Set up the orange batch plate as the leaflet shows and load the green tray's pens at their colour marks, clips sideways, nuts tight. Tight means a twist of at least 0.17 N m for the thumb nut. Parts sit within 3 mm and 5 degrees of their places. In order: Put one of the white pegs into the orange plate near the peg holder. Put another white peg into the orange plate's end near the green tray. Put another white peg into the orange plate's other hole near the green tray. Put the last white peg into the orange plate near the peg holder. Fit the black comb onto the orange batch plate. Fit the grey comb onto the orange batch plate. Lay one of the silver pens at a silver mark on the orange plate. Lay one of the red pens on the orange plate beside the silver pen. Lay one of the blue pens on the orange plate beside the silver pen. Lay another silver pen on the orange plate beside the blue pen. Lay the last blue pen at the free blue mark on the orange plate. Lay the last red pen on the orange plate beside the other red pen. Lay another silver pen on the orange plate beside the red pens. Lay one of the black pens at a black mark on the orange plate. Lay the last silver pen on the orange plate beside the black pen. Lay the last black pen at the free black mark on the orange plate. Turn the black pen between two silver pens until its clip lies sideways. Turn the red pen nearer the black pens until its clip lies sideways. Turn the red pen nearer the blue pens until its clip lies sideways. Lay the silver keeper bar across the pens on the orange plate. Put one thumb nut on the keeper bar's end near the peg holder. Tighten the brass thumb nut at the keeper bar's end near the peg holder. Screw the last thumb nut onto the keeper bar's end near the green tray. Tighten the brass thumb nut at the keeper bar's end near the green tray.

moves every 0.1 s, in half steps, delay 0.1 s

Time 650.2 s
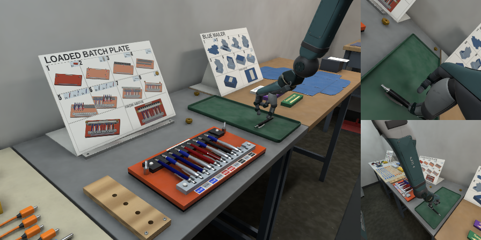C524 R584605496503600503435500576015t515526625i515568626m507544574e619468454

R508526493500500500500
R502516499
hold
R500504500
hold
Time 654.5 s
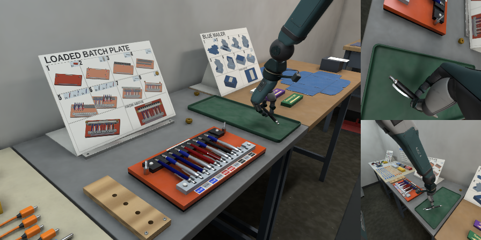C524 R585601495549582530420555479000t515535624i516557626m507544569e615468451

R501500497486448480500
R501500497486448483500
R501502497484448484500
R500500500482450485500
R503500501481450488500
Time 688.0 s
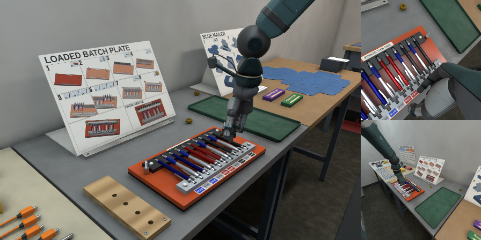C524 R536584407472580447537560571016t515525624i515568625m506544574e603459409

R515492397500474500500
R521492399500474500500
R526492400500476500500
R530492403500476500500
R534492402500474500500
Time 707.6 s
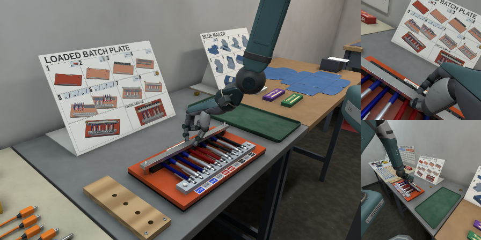C524 R513600433480595477425500566004t516535624i516563625m507545563e568465422

hold
R500504500t502513496i502487496
Rt499500500i500499500
Rt500498500i500502500
Rt500497500i500504500
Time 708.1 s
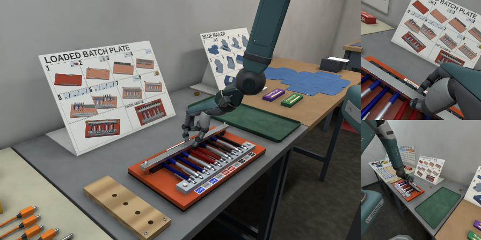C524 R513600433479595477425500566007t516533625i515564625m507545563e568465422

Rt500492500i500506500m500500502
Rt499491500i500506500m500499507
Rt499495500i500501500m500498508
Rm500499507
R500486500t500497500i500501500m499500504
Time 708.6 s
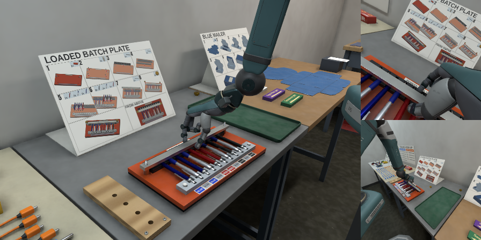C524 R513600433480595477425500566017t515525625i515570625m507543570e567466422

R500462500
R498450517503500498500t500497500m500500502
R493454548509498495500
R490470575511498491500
R492486592515498489500
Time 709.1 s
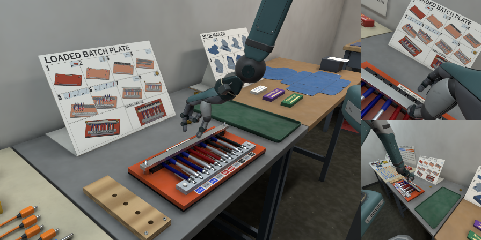C524 R512590442483597482425499566021t515521625i516572625m506543574e575459423

R496496599515496489500
R500500601515496489500
R506500603514498488500
R510500602514498488500
R515502600512498489500
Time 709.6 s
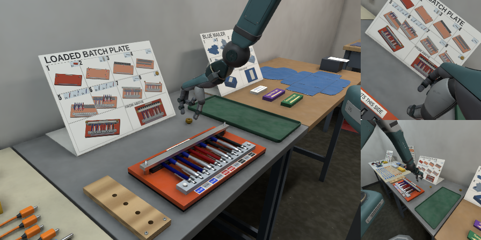C524 R512590469494600494423499563021t515521625i516572625m506543574e577462433

R519508598512498489500
R516520590509500492500
R510538575504504495500
R506546559502506499500
R506542543501506502500
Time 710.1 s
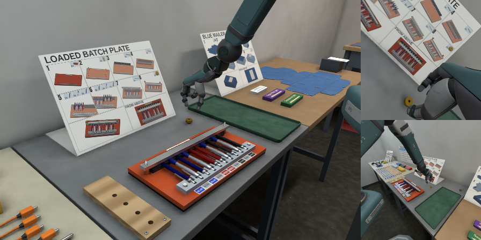C524 R515596489501600499423501564021t515521625i516572625m506543574e576470444

R506526527501504502500
R502510512
hold
R502500499500500500500
R502500499
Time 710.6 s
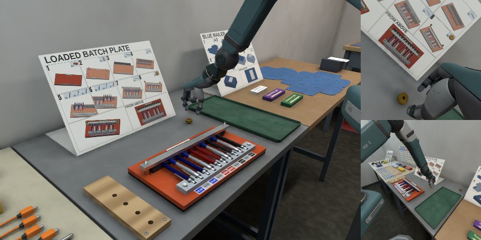C524 R515600494500600500425500566021t515521625i516572625m506543574e575473447

R497510495
R488528484500496500500
R485540481
R490538490500498500500
R498528497
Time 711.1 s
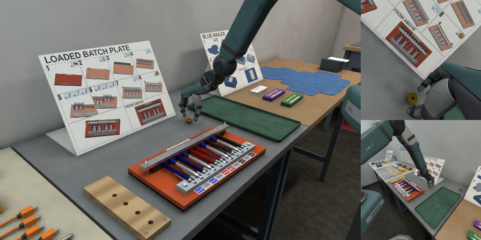C524 R513608491500600500423501564021t515521625i516572625m506543574e571478448

hold
R499502498
hold
Rt500506500i500495500
hold
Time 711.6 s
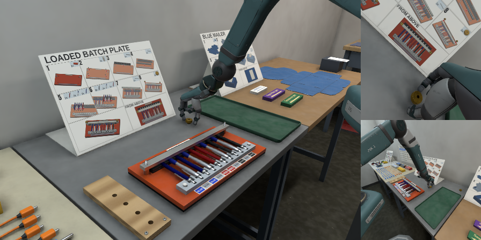C524 R513609491500600500423500564019t515523625i516571625m506543574e570480448

Rt500506500i500495500
Rt500505500i500495500
Rt500505500i500495500
Rt500501500i500499500
Rt501507498i501493498m500500499
Rt501515495i502486495m500500497
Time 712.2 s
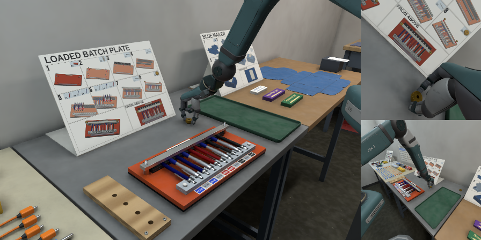C524 R513609491500600500423500564011t515528625i515566626m507543574e570480448

Rt502519493i503481493
Rt501518494m500500497
Rt501516495i502485495m500500497
Rt500510498i500490498m500500497
Rt500508498i500492498m500500497
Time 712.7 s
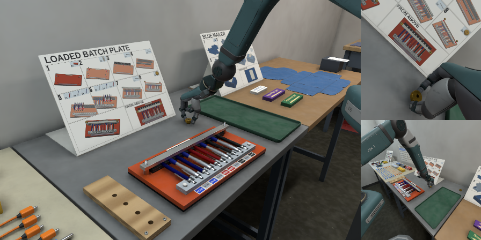C524 R513609491500600500423500564008t515530624i516564625m507543569e570480448

Rt501508498m500500497
Rm500500497
R500486500m500500497
R500464500
R500438500m500501498
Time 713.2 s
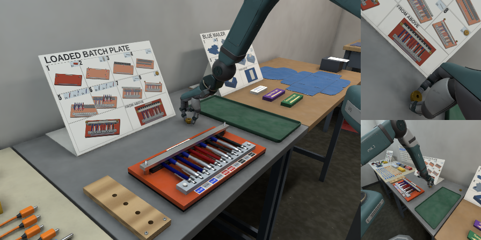C524 R513607491500600500423500564009t515530624i515564625m507543565e572477447

R499418498500498500500
R487422477500494500500t501509498i502491498m500501499
R467452445500488500500t500508498
R451480422500482500500i501492498
R447494411499480498500
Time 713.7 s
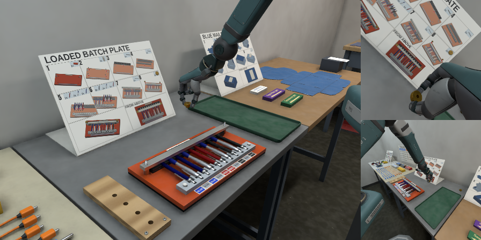C524 R509591484500600500419500559010t515530624i516564625m507545563e575466438

R448498405500478500500t501509497i501491497
R453500400500478500500
R456500398500480500500t501508498i501492498
R461500398498480501500t501511498i501490498
R466500395498480501500t501513497i502488497
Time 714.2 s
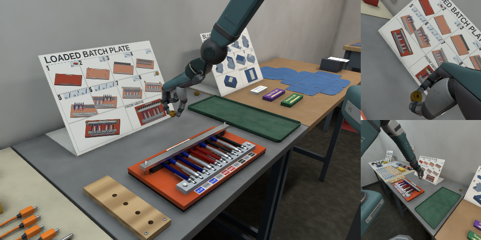C524 R496591458500600500409500542010t515530624i515564625m507545563e569466427

R469500393500478500500t501514496i502486495
R471500392500478500500t502516495i503483494
R475500392500478500500t502518494i503482494
R482498391498480501500t502519494i503482494
R486498391498480501500
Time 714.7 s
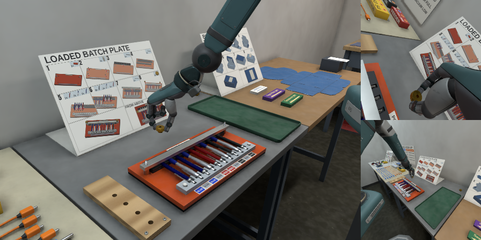C524 R489591431500600500403500523009t515531624i515564625m507545563e566465415

R486500395500480500500
R480500403500480500500
R477500419500484500500
R481500437499488498500t501515495i503485495
R488500459500492500500t501513496i503486496
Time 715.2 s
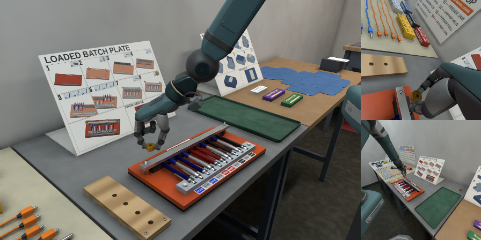C524 R485591406500600500400500506009t515531624i515564625m507545563e564466405

R495500480t500507498i501492498m500501499
R499500494498500501500
hold
hold
R500508500
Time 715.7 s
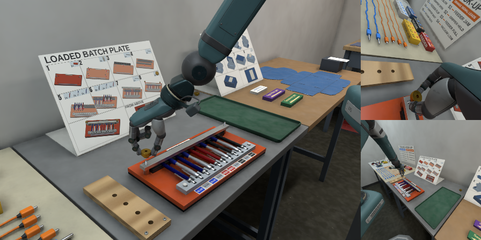C524 R483591403500600500400500504010t515530624i515564625m507546562e563466404

R501518502
R501518502
R500514500
R500510500
R500508500
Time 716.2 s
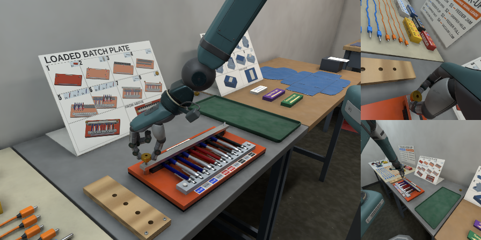C524 R484594403500600500400500504010t515530624i515564625m507546562e561469404

R500508500
R500506500
hold
Rt502511497i502490497m500500501
Rt502508498i501492498
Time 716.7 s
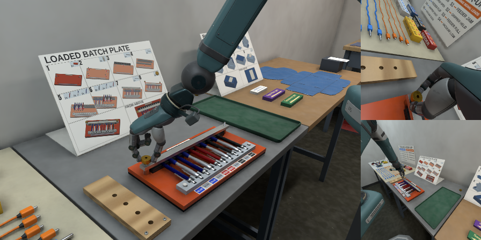C524 R483596403500600500400500504011t514529624i515565625m507546563e561469404

Rt502510497i501490497
Rt501509498i501492498
Rt501503499i501497499
Rt500499500i500501500
Rt500497500i500503500
Rt500496500i500503500
hold
Rm500499502
Rt501499500i500501500m500499505
R503500498m500500506
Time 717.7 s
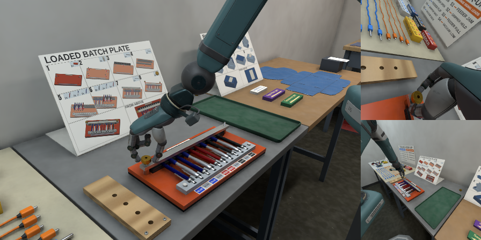C524 R483596403500600500400500504017t514525624i515568625m507545564e561469404

R515498487500498500500m499500506
R526496476500496500500
R517496490
R504498511500502500500m500500502
R501500522499504498500i500493499
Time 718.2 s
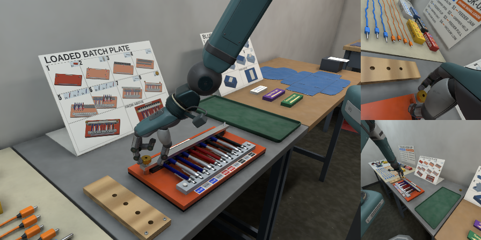C524 R487595400500600500400500502020t515525624i515574626m506545571e562468403

R508500526499506498500i500492499
R515500522i500491499m500499501
R516500521500504500500i500489499
R502502524500504500500i501487498
R483502526500504500500i501486498
